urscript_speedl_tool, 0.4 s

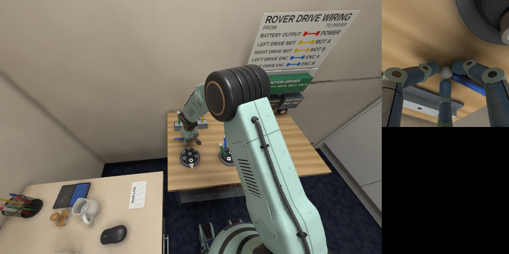R -13 706 477, -3 98 21, -100 -1 -8, 23, tips 0 -19 146, 17 10 146, -17 10 146. Base. Camera 726, 0 78 62, 100 0 0

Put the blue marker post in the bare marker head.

speedl(in_tool([-0.003, 0.000, -0.015, 0.00, 0.02, 0.00]), a=5)
rq_move(194)
set_thumb([0.000, -0.007, 0.003])
set_index([0.001, 0.003, 0.002])
set_middle([-0.003, 0.003, 0.002])
set_base([0.000, 0.000, 0.000])
